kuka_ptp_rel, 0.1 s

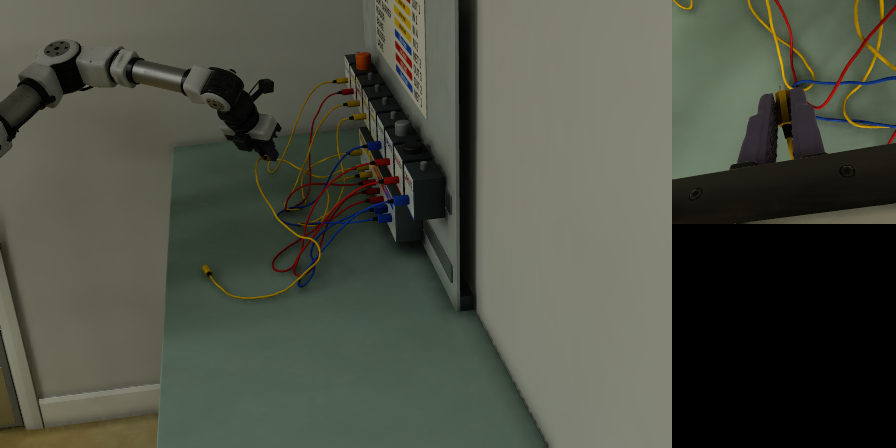R joints -59 110 95 96 107 83 -92, 839 199 155, 36 47 -81, 79 -61 0, 12. Torso joints 605. Base. Camera 756 -1662 871, 10 90 -43, 99 -14 -6

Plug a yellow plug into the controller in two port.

PTP_REL {A1 -3.80, A2 -1.58, A3 -0.68, A4 0.00, A5 1.56, A6 -7.54, A7 9.51}
GRIP(0.0)
